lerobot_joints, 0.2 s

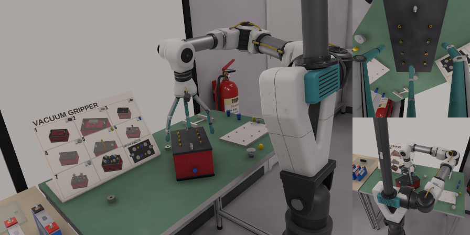R joints 109 20 -92 105 -85 96 -118, 446 10 136, 14 -13 -98, 92 38 8, 124, tips 0 -88 199, 86 50 198, -15 9 199. Torso joints 307. Base. Camera -274 650 517, 74 -59 -33, -66 -74 -13
{"j1.pos": 109.0, "j2.pos": 20.4, "j3.pos": -92.3, "j4.pos": 105.1, "j5.pos": -84.7, "j6.pos": 96.2, "j7.pos": -117.8, "grip.pos": 71, "thumb_x.pos": 0.0, "thumb_y.pos": -87.7, "thumb_z.pos": 199.2, "index_x.pos": 85.6, "index_y.pos": 50.2, "index_z.pos": 198.2, "middle_x.pos": -15.2, "middle_y.pos": 9.2, "middle_z.pos": 199.2, "t1.pos": 307.3, "forward.pos": 0.0, "left.pos": 0.0, "turn_left.pos": 0.0}

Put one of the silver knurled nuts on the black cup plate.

{"j1.pos": 110.2, "j2.pos": 20.4, "j3.pos": -91.3, "j4.pos": 104.4, "j5.pos": -83.3, "j6.pos": 97.3, "j7.pos": -118.4, "grip.pos": 71, "thumb_x.pos": 0.0, "thumb_y.pos": -87.9, "thumb_z.pos": 199.0, "index_x.pos": 85.8, "index_y.pos": 50.2, "index_z.pos": 198.1, "middle_x.pos": -15.2, "middle_y.pos": 9.1, "middle_z.pos": 199.3, "t1.pos": 307.3, "forward.pos": 0.0, "left.pos": 0.0, "turn_left.pos": 0.0}
